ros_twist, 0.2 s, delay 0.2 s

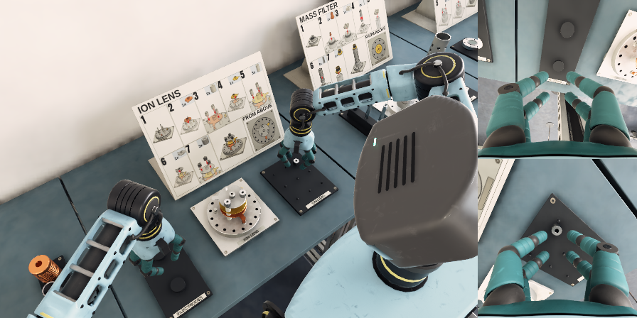R 489 -245 48, 0 0 -100, -77 -64 0, 28, tips 18 -22 131, 19 22 131, -19 22 131, -19 -22 131. L 390 238 164, 0 0 -100, 22 -98 0, 25, tips 19 21 131, 19 -21 131, -19 -20 131, -19 20 131. Base. Camera 11 264 892, 54 -34 -77, -57 -82 -4

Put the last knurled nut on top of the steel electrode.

right_twist: {linear: {x: -0.002, y: 0.001, z: -0.017}, angular: {x: 0.00, y: 0.00, z: 0.00}}
right_gripper: {position: 0.028}
right_thumb: {thumb_x: 0.000, thumb_y: 0.000, thumb_z: 0.000}
right_index: {index_x: 0.000, index_y: 0.000, index_z: 0.000}
right_middle: {middle_x: 0.000, middle_y: 0.000, middle_z: 0.000}
right_ring: {ring_x: 0.000, ring_y: 0.000, ring_z: 0.000}
left_twist: {linear: {x: 0.000, y: 0.000, z: 0.000}, angular: {x: 0.00, y: 0.00, z: 0.00}}
left_gripper: {position: 0.025}
left_thumb: {thumb_x: 0.000, thumb_y: 0.000, thumb_z: 0.000}
left_index: {index_x: 0.000, index_y: 0.000, index_z: 0.000}
left_middle: {middle_x: 0.000, middle_y: 0.000, middle_z: 0.000}
left_ring: {ring_x: 0.000, ring_y: 0.000, ring_z: 0.000}
cmd_vel: {linear: {x: 0.000, y: 0.000}, angular: {z: 0.00}}
